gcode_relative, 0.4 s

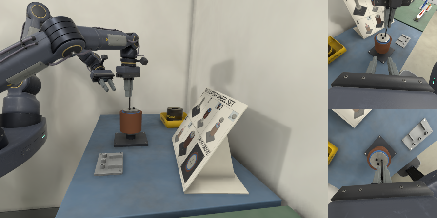R 535 70 222, 0 0 -100, -65 -76 0, 4. L 445 222 223, 45 -65 -61, -82 -57 0, 30. Base. Camera 520 -819 363, 19 96 -23, 98 -19 4

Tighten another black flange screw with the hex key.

T1 G91 G1 X-1.5 Y-4.8 Z-0.1 A0.0 B0.1 C47.7 S0.5
